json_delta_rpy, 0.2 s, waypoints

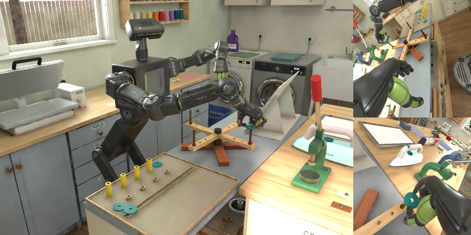R 669 -74 152, -7 17 -98, 91 41 1, 23, tips 17 20 107, 17 73 108, 6 45 65, -10 42 57, -21 41 52. L 317 291 205, -1 0 -100, -46 89 0, 72, tips 15 -3 124, 21 -90 125, 4 -90 126, -12 -91 121, -28 -93 108. Base. Camera 1088 -1209 663, -54 76 -36, 82 57 -2

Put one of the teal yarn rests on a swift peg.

{"right": {"position": {"x": -1.5, "y": 2.2, "z": -2.1}, "rotation": {"roll": 0.9, "pitch": 0.3, "yaw": 0.0}, "grip": 0.09, "thumb": {"thumb_x": 0.0, "thumb_y": 3.0, "thumb_z": -1.0}, "index": {"index_x": 0.5, "index_y": -4.1, "index_z": -1.2}, "middle": {"middle_x": 0.0, "middle_y": 0.1, "middle_z": 0.0}, "ring": {"ring_x": -0.1, "ring_y": 0.1, "ring_z": -0.3}, "little": {"little_x": 0.4, "little_y": -0.8, "little_z": 0.7}}, "left": {"position": {"x": 0.0, "y": -0.1, "z": 0.0}, "rotation": {"roll": 0.1, "pitch": 0.0, "yaw": 0.0}, "thumb": {"thumb_x": 0.1, "thumb_y": 0.1, "thumb_z": 0.8}, "index": {"index_x": 0.1, "index_y": 0.1, "index_z": 0.5}, "middle": {"middle_x": 0.1, "middle_y": -0.1, "middle_z": -0.1}, "ring": {"ring_x": 0.1, "ring_y": 0.3, "ring_z": -0.2}, "little": {"little_x": 0.1, "little_y": -0.2, "little_z": 0.0}}}
